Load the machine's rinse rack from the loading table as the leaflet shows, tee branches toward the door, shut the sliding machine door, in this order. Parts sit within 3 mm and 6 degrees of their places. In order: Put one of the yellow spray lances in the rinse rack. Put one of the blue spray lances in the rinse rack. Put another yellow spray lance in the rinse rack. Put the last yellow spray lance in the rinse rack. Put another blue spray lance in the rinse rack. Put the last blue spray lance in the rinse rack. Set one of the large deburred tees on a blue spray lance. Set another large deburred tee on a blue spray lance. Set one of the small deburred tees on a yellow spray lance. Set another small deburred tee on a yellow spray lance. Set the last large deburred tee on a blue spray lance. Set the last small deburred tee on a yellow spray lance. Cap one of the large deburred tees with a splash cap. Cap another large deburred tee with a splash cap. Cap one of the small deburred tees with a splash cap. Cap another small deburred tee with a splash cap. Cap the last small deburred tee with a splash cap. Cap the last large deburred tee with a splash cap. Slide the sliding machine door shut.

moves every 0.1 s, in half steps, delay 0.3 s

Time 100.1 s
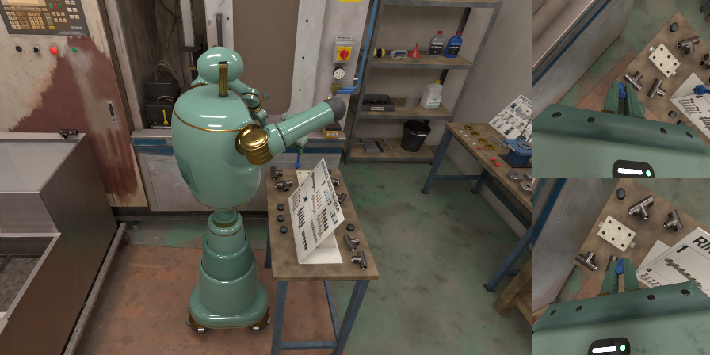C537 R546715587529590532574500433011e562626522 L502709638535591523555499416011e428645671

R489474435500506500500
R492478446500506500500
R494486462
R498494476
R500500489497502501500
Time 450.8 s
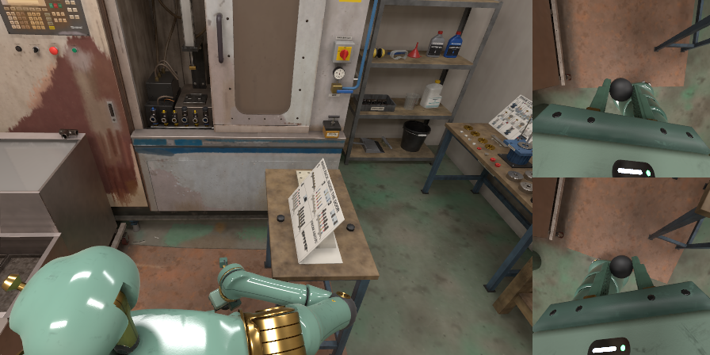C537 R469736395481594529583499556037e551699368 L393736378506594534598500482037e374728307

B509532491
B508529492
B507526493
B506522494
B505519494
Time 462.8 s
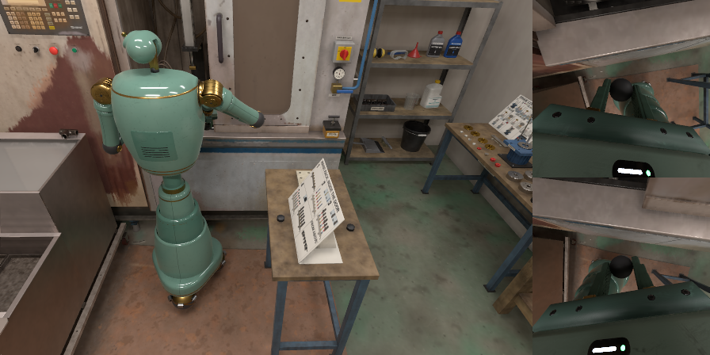C537 R416736682487594532592499540037e490700641 L338736680512594532594500465037e304728611

B507500500
B506500499
B505500499
B504500500
B503500500
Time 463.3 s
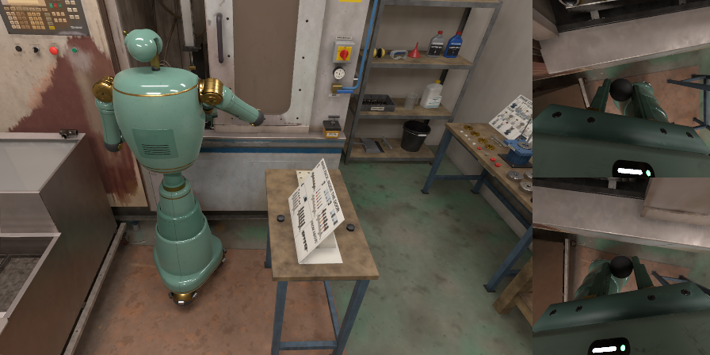C537 R416736687487594532592499540037e490700646 L338736685512594532593500464037e304728616

hold
hold
hold
R493500502 L500502500
R485496507500502500500
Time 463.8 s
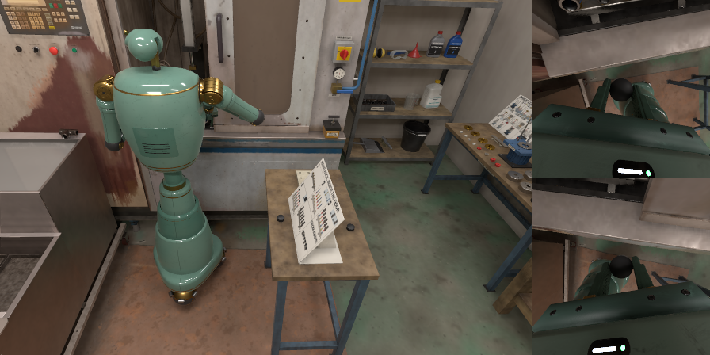C537 R416736689487594532592499539037e490700648 L338736687512594532593500464037e304728618

R471494515500504500500
R457492521500506500500
R444486527500508500500
R436484530502508501500
R435484534502510501500
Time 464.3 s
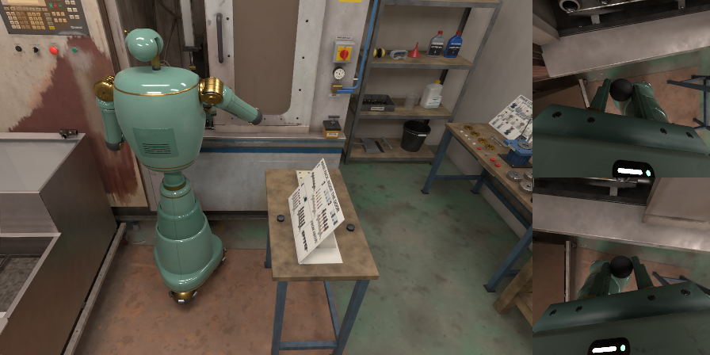C537 R413734691487594532592499538037e487701651 L338735687512594532593500464037e304728618

R435484534502510501500
R436484530499508502500
R435484528499508502500
R436486530502508501500e430492535
R437488533502508501500
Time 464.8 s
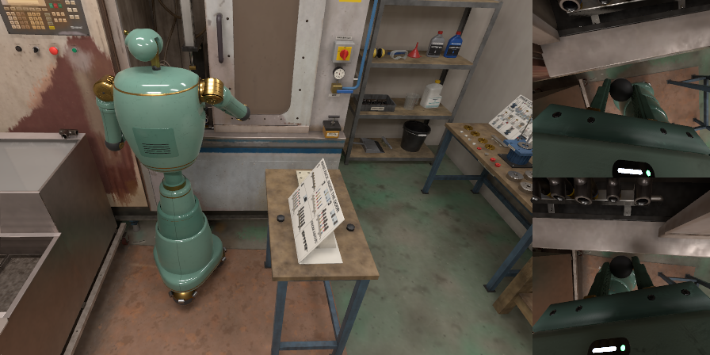C537 R398729698490594533595499531037e469702666 L338735687512594532593500464037e304728618

R440490536502506501500
R445492540502504501500
R450498546
R451504553501502503500
R450508556
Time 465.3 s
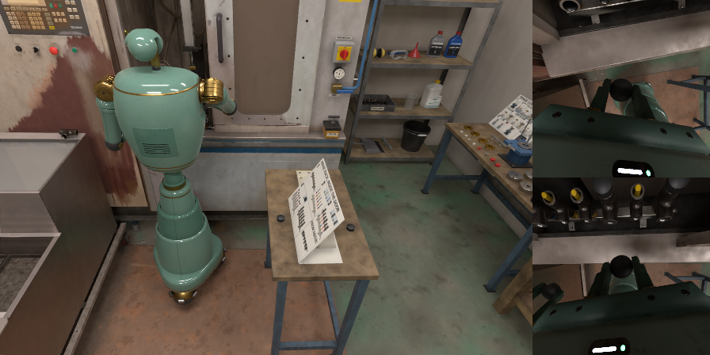C537 R380724707493594534597499523037e450698675 L338735687512594532593500464037e304728618

R448510558
R449508558
R451508559
R458514559
R466522558
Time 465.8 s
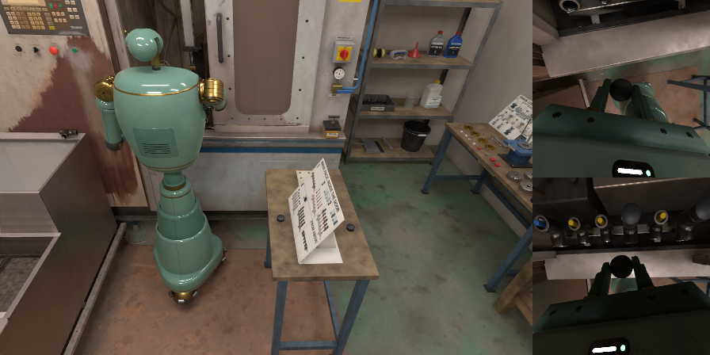C537 R365724721493594534598499521037e434694679 L338735687512594532593500464037e304728618

R478526556
R486528550 L501506498
R493522538
R496516522
R500510511
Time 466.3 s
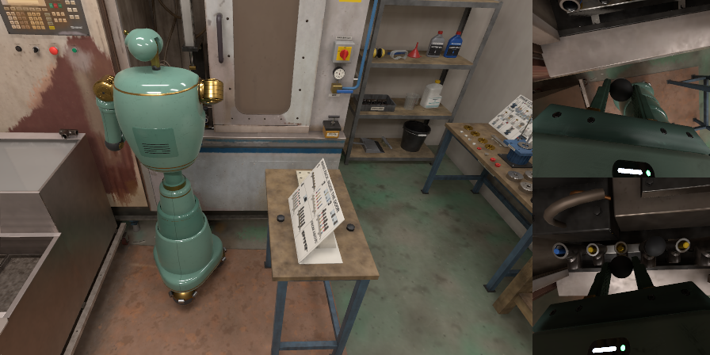C537 R355727737493594534598499521037e420687681 L338735687512594532593500464037e304728618

hold
hold
hold
hold
hold
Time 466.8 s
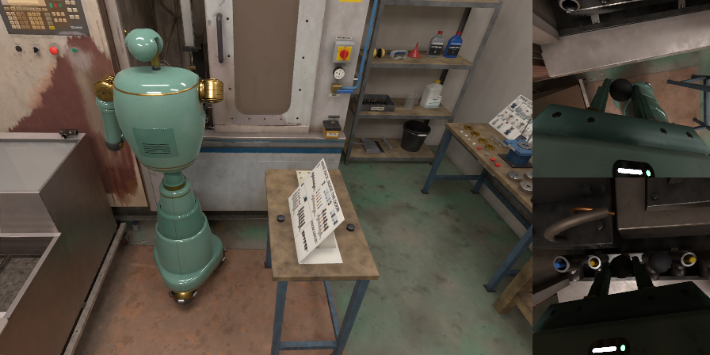C537 R354730742492593535598500522037e416685681 L338735686512594532593500464037e304728618

R500506500
R500510500
hold
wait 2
R503506499
hold
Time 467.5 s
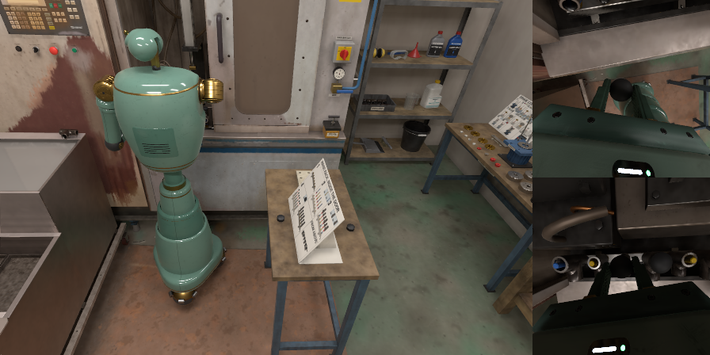C537 R354731742492593535598500522037e416685681 L338735686512594532593500464037e304728618

R503508499
R502510501
R502512501
R503512499
R501512498
R501514498
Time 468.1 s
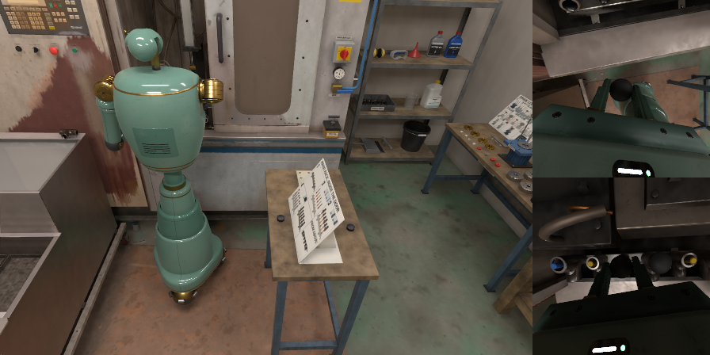C537 R354731743492593535598500522037e417685681 L338735686512594532593500464037e304728618

R500514500
R500514500
R499514497
R499516497
R501514498
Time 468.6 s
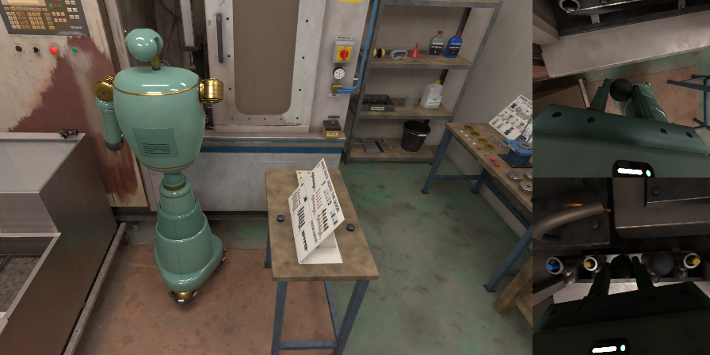C537 R354734743492593535598500522037e417686681 L338735686512594532593500464037e304728618

R500514500
R502514501
R500514500
R500514500
R499514497
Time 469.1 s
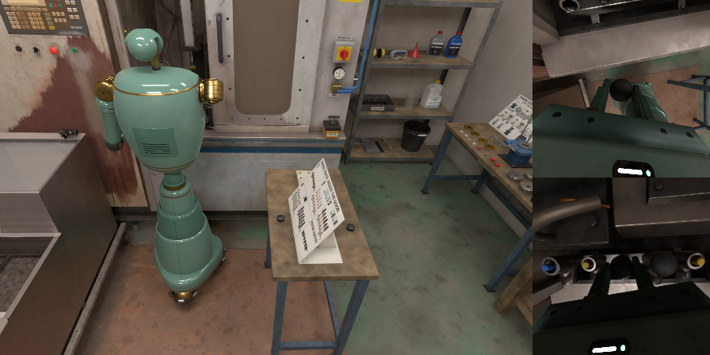C537 R354736742492593535598500522037e416687680 L338735686512594532593500464037e304728618

R501516498
R501520498
R501522496
R500502500500500500500 L500504500
R501492498498500499500 L500502500
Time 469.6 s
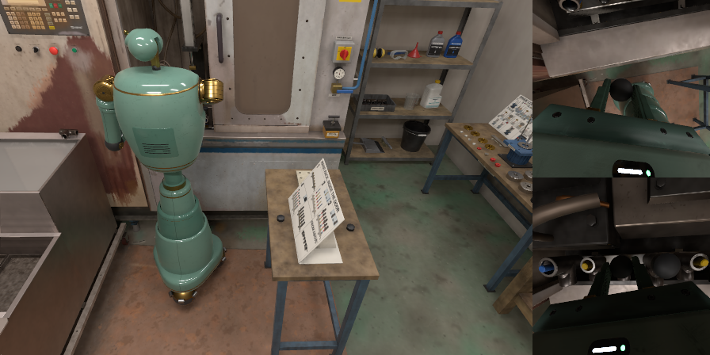C537 R354738743492593536598500522037e416687680 L338735686512594532593500464037e304728618

hold
hold
R500506500
hold
hold
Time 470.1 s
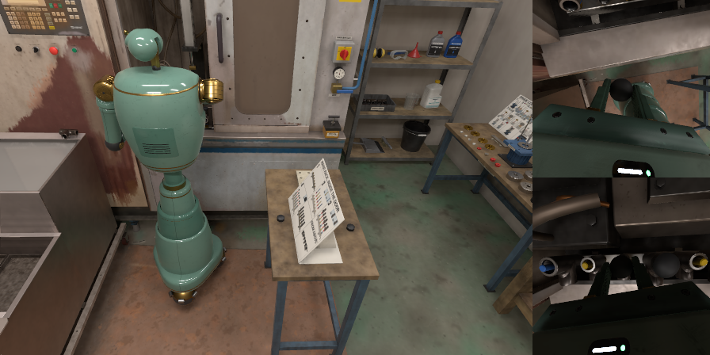C537 R354737742492593535598500522037e416687680 L338735686512594532593500464037e304728618

R503504499
hold
hold
R499504502
hold
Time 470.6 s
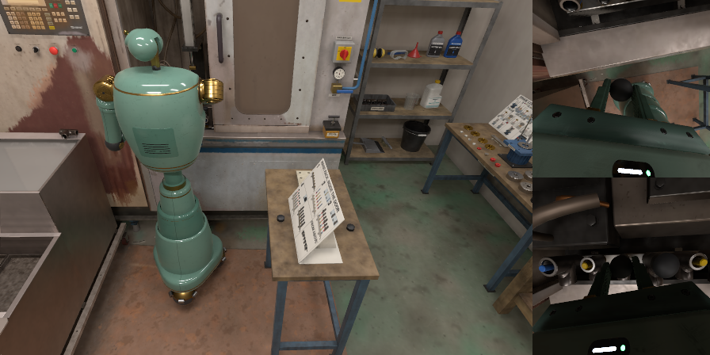C537 R354737743492593535598500522037e416687680 L338735686512594532593500464037e304728618

R499506502
hold
R500510500
hold
R503512499
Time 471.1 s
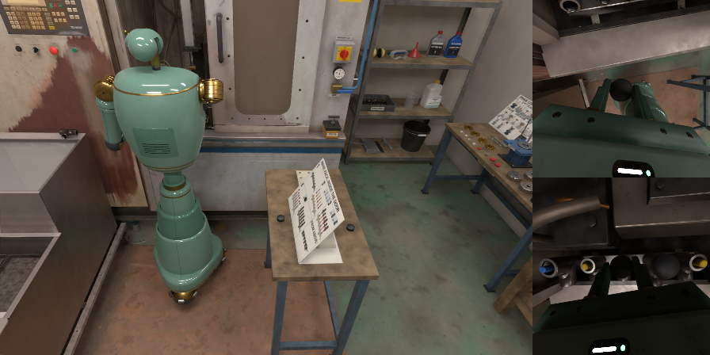C537 R354737743492593535598500522037e416687680 L338735686512594532593500464037e304728618

hold
R502510501
R502510501
R502510501
R502510501
